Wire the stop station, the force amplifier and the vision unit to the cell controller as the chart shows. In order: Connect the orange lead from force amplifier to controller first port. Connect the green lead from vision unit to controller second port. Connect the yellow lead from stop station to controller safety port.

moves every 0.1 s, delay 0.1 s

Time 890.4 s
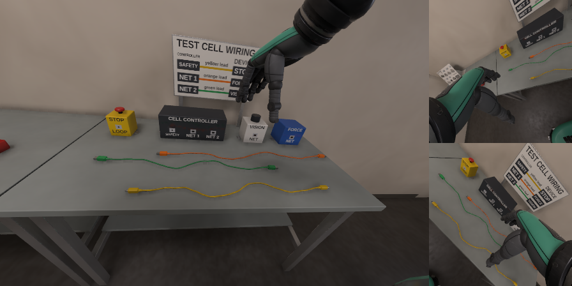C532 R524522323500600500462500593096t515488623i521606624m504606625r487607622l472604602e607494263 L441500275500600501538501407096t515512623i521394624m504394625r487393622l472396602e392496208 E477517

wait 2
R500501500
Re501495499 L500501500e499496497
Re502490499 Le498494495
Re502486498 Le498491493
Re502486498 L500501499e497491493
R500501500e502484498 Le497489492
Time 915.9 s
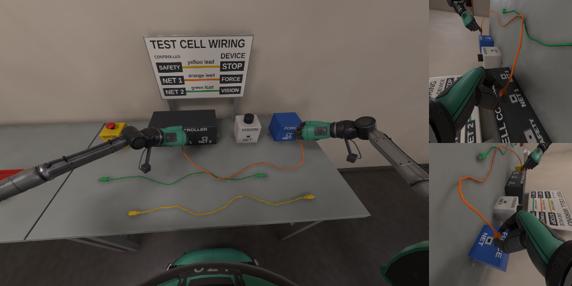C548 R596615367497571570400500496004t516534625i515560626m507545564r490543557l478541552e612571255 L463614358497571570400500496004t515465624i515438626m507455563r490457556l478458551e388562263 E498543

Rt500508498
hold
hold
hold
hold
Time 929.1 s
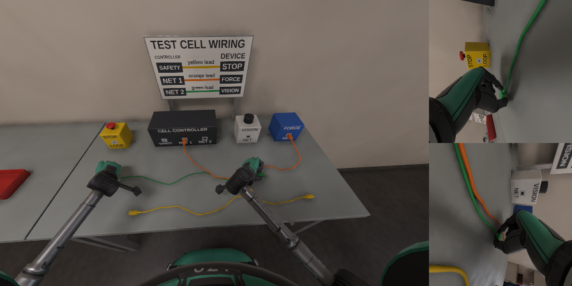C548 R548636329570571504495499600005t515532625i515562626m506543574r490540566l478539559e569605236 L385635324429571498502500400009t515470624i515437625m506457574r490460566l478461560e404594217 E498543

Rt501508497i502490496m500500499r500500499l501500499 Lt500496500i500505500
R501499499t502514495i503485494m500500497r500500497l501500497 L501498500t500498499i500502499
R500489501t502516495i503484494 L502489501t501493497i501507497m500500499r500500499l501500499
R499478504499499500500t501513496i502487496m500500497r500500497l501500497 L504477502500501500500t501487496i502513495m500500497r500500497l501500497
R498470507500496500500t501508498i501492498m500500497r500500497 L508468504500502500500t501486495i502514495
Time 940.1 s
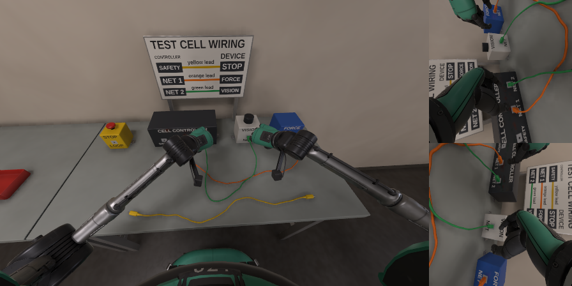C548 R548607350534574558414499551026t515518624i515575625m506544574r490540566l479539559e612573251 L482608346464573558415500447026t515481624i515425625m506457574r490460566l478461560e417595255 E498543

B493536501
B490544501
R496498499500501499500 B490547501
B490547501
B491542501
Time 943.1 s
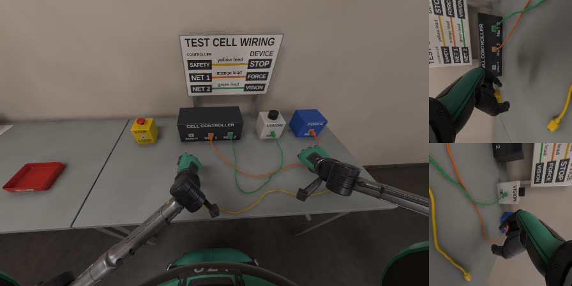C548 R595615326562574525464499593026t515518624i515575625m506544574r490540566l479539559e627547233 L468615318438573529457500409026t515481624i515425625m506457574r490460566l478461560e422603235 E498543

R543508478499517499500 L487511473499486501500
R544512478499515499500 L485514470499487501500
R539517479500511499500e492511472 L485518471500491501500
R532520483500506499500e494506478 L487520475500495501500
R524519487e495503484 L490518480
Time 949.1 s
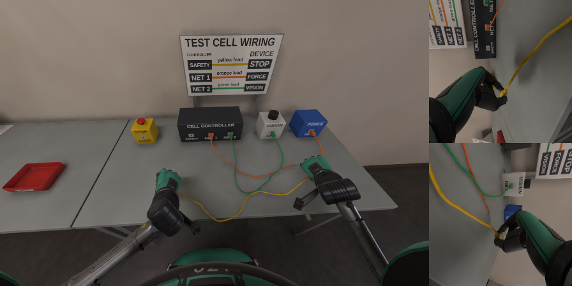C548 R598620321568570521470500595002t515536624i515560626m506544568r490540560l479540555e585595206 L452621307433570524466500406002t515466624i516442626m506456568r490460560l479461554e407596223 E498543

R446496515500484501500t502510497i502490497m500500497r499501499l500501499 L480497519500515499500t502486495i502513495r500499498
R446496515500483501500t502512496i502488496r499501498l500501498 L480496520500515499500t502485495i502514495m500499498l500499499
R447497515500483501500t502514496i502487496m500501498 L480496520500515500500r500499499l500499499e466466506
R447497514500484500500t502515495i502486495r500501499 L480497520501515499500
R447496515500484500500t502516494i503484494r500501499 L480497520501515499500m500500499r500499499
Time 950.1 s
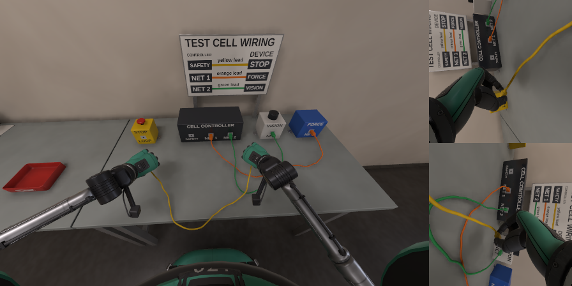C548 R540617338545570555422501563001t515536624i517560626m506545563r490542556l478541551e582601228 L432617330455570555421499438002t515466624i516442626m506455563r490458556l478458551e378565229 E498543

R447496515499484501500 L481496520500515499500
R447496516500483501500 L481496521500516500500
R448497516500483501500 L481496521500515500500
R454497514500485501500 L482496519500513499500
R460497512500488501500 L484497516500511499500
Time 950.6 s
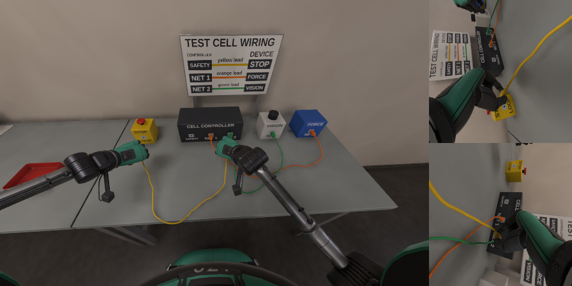C548 R513615346528571565408501539002t515536624i517560626m506545563r490543556l478541551e575602246 L423616341472571565408499461002t515466624i516442626m506455563r490458556l478458551e374552234 E498543

R463497511500488501500 L484497516500511500500t501488496i502513496r499499499
R458497512500487501500 L483497517500512500500t501492498i501508498
R453496514500485501500 L483497519500513500500t501494498i501507498m500500501r500499500
R449496516500484501500e483485538 L484498522500514499500t501493498r500500501
R450496518500484501500e487478544 L485498524500514499500t501494498l501500501
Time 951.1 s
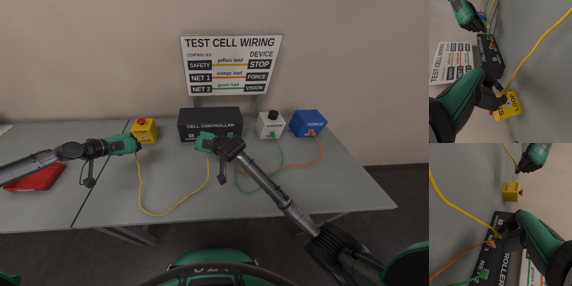C547 R491614352513571570401501517002t515536624i517560626m506545563r490543556l478541551e566600260 L415614350485571569402499480003t515466624i516442626m506455563r490457556l478458551e374551239 E498543

R458498522499487501500e489475544 L488499526500511499500t501492498i501508497
R468499526499490501500e485477536 L493500526500507500500t501493498i501507497
R482501527500494501500t503516494i501485495 L497502522i501507498
R492501524 L499501517m500500501
R499502514 L500501509i501507498
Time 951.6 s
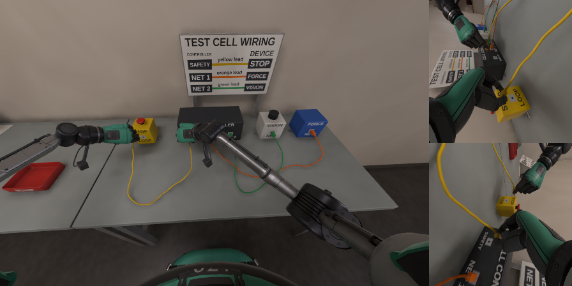C548 R471613363498571570400501497001t516536624i516560626m506545563r490543556l478541551e559589278 L410614362497571570400500496003t515467624i516442626m506455564r490457557l479458552e380560249 E498543

hold
R501500500t501511497i502488497
Rt500507498i501492498
Rm500499501r500500501 L500500500
Rl500500501
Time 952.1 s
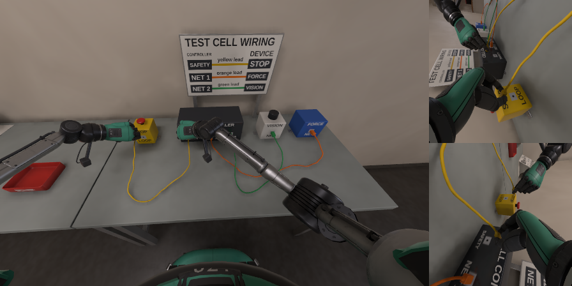C548 R470613367497571571400500496002t516537624i515561626m506545563r490543556l478541551e557587280 L410614364497571570400500496003t515466624i516442626m506455564r490457557l479458552e382561251 E498543

hold
hold
L500499500500501500500
hold
hold
hold
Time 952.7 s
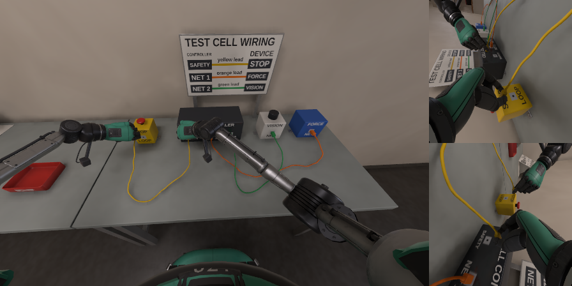C548 R471614367497571571400500496001t516537624i515561626m506544564r490542557l478541552e557587280 L410614364498571570400500496003t515466624i516442626m506455564r490457557l479458552e382562252 E498543

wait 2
R502507501499499500500 L501507500
R503514502498497500500 L501514501498500500500
R504520503498496500500 L501520502497500500500
R504520504498497500500 L500519503
R503518504499498500500 L501518503499499500500
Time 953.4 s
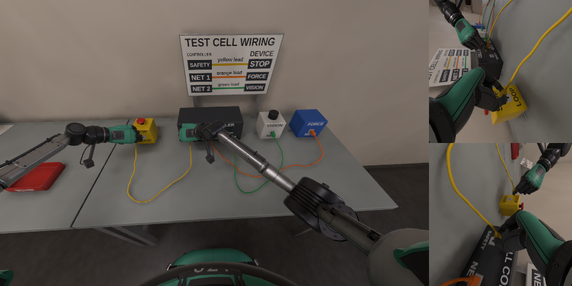C548 R471619368495572569400500492001t516537624i515561626m506544564r490542557l478541552e558587280 L410620365498573568400500497003t515466624i516442626m506455564r490457557l479458552e384564253 E498543

R501513504t499507498i501491497m500500501 L500514503
R500507502 L500508502
hold
hold
hold
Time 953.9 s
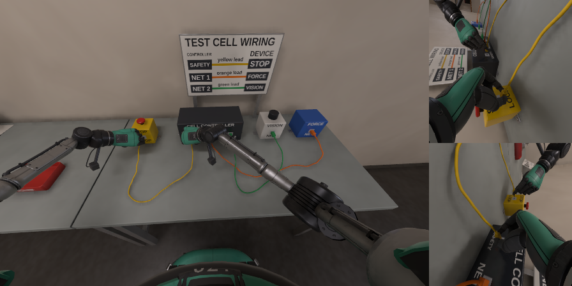C548 R472624369494573568400500491001t515536624i515561626m506544564r490542557l478541552e557587280 L410625366497573568400500496003t515467624i516442626m506455564r490457557l479458552e386567255 E498543

R500500500
hold
R498500502499502500500 L501499502499500500500
R496500505498504500500 L501499505
R496501506 L502500507499500500500
R497501506500502500500 L502501507
R499501506 L502500506
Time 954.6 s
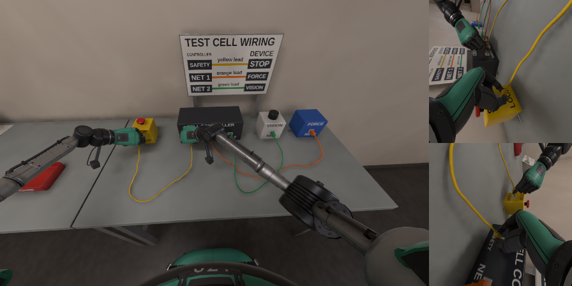C548 R471625371496574567400500495001t515536624i515561626m506544564r490542557l478541552e555586281 L410625368497574567400500496003t515467624i516442626m506455564r490457557l479458552e387567257 E498543

R500499506 L499499505
Rt500509497 L499499504500500500500t500491498i501508498
Rt500510497i502490497 Lt500490497i501510497m500500499
Rt500512496i502488496m500501499l500500499 Lt500489497i502512496r500500499l500500499
Rt500513496i502486496r500501499 Lt500488496i502514495
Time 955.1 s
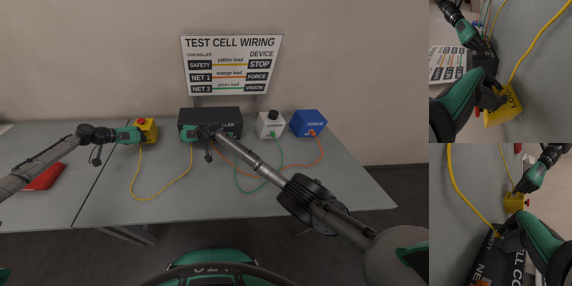C547 R470625372497574567400500496001t516536624i515561626m506544564r490542557l478541552e553585283 L411625370497574567400500496003t516466624i516441626m506455564r490457557l479458552e389568260 E498543

Rt500514495i502485495 Lt500487496i502515495m500500499
Rt501523490i504476490l501500500 L499500503t501477491i504523490m499500500
R502500503t503533483i507466482 L497500503t503468485i507532483m500500501
R503500504t503533483i506465482 L497499504t503467484i506533482m501500500
R503500507500499500500i505465481 L498499507500501500500i506534481m500500499
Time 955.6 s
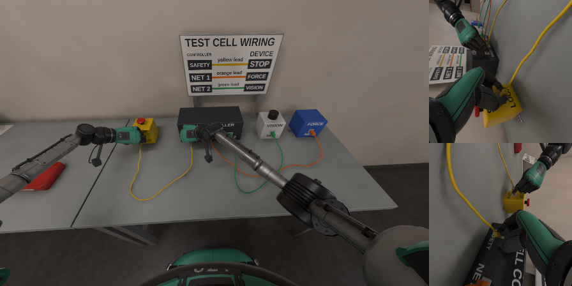C548 R471625373497574567400500496000t516538624i518560626m506545563r490543556l478541551e553585282 L410625370497574567400500496001t516465624i517442626m506455564r490457556l478458551e389568260 E498543

R504500510m500500499 L497499510
R504500512500499500500 L497500512501501500500
R504501513 L497500512
R504501514501499500500 L496499514501500501500
R504501515 L496500513500501501500
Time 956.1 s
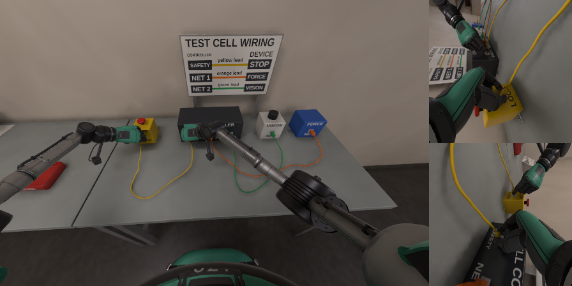C547 R471625374495574567400499493000t516538624i516560626m506545563r490543556l479541551e553584285 L410625372499575566400501498000t517464623i516442626m506455563r490457556l478458551e391568263 E498543

R504501512 L496500511
R505500512501500500500 L496500511
hold
L496500511
hold
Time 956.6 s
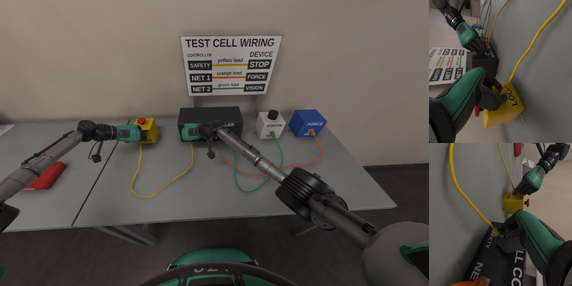C547 R471625376493574567400499491000t517539623i516561626m506545563r490543556l479541551e552583286 L410625373500575566400500500000t517464623i516442626m506455563r490457556l478458551e392568266 E498543

hold
R503501508 L497500507501499500500
R502501504 L498500503
R501501500500500500500 L499501500500500500500
R501500498 L500501498
R501500499 L500500498
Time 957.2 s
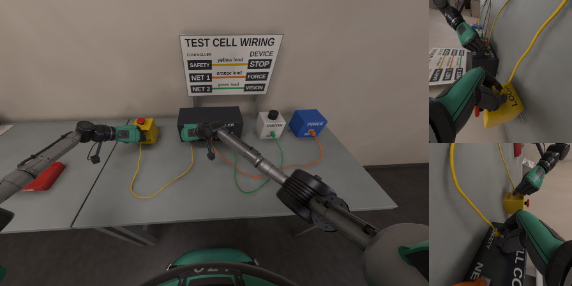C548 R471625374493574567400499491000t516539623i516561626m506545563r490543556l479541551e553584284 L410625371500575566400500500000t517464623i516442626m506455563r490457556l478458551e391568263 E498543

R501500499
Lt503471487i506532484r500499499
Lt503479492i505524489m500499499
Lt502486495i503517493l500499499
Rt502517494i503481493 L500500500t501493498i502509497
R500499500t501500500i500499500 Lt500499500i500501500m500501501l500500501
R500499501t500499500i500501500 L500500500t500501500i500499500r500501501l500501501
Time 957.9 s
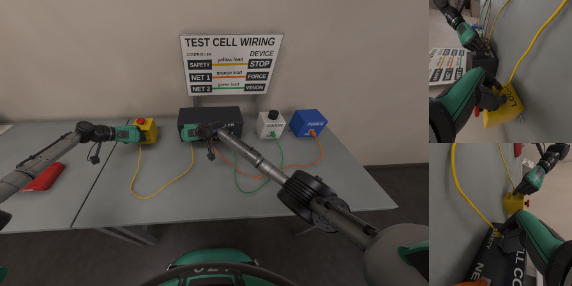C548 R471625373493574567400499491000t515538624i515561626m506545563r490543556l479541551e554584283 L410625371500575566400500500003t516465624i516441626m506454562r490457555l478457550e391568262 E498543

Rt500499500i500501500 L500500501
Rt500499499i500501499 Lt500501499i500499499
R500499501t500498499i500502499 L500499501t501502500i500498500
R500494498t500490500i500507499m500499504r500498503l500500502 L500494498t500509500i499491499m500500502r500501502l501502502
R501487492t500485501i500512500r500499503l500499503 L500486492t499514501i499487500m500501507r500502506l501501503
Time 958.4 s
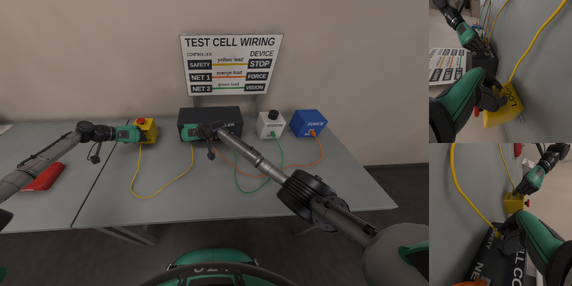C548 R471625374493574567400499491005t515535623i515565625m506545563r490543556l479541551e553584284 L410625371500575566400500500006t516468624i516438626m506455563r490458556l478459551e391568262 E498543

R501480486t500486501m500499508r500498506l501497504 L500480486i499488500m500500505
R501476481i500505500m500499507r500499504l500498505 L500476482i500494500m500500503l501501505
R502475477t500496500m500500506r499500503l500500503 L498475477m500500502r500500502
R504475473r500500502l500500503 L496474472m500501505r500500502l500501504e478478472
R507476468r500500502 L495475467r500500502e477473468
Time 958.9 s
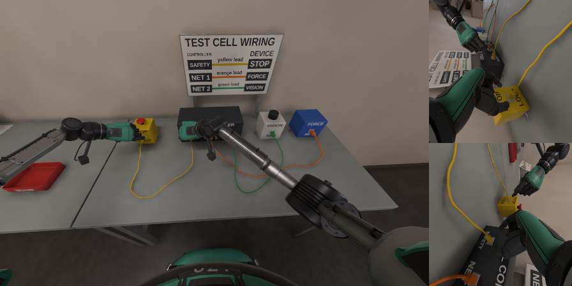C548 R472614365493574567400499491025t515519624i515575625m506544573r490541563l478539557e559586281 L409614363500575566400500500026t515481624i515425626m506456570r490460563l479461558e384563254 E498543

R508476464m500500501r500500502 L494476463500500499500m500500503r500500502
R509478462r500500502l500500501 L493477462r500500502
R509477463r500499501 L493477463
R508480468r500499501 L494480468
R506485475 L496484475
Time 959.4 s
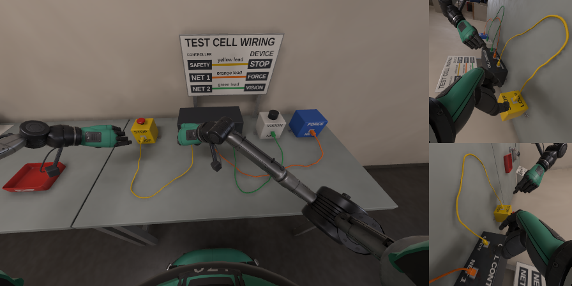C548 R476603348493574567400499491026t515519624i515576625m506544574r490540566l478539559e569590275 L407603344500575566400500500026t515481624i515425626m506457574r490460566l478461559e373548237 E498543

R503491485 L497490485
R501496494 L498495494500500500500
R500499499
L500500500
hold
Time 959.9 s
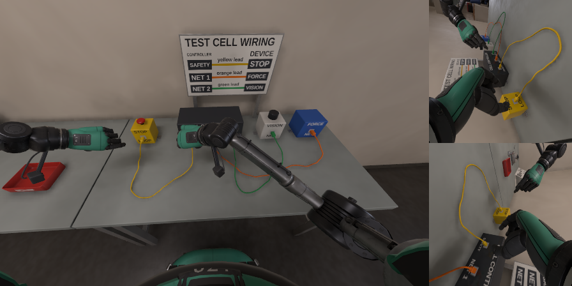C548 R477600342494574567400499491026t515519624i515576625m506544574r490540566l478539559e572590273 L406600339500575566400500500026t515481624i515425626m506456574r490460566l478461559e371538231 E498543

hold
hold
hold
hold
L500500500
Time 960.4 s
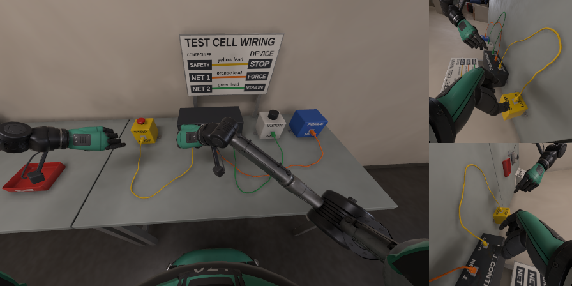C548 R477600342494574567400499491026t515519624i515576625m506544574r490540566l478539559e572590273 L406600339500575566400500500026t515481624i515425626m506456574r490460566l478461559e371538231 E498543

hold
hold
hold
hold
hold
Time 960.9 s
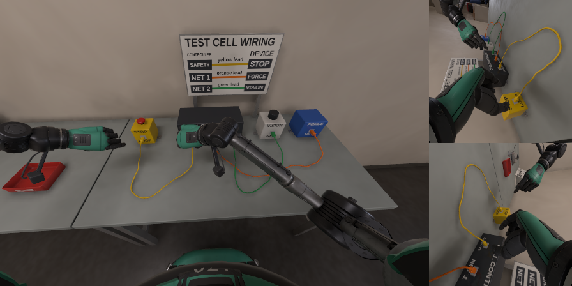C548 R477600342494574567400499491026t515519624i515576625m506544574r490540566l478539559e572590273 L406600339500575566400500500026t515481624i515425626m506456574r490460566l478461559e371538231 E498543

done
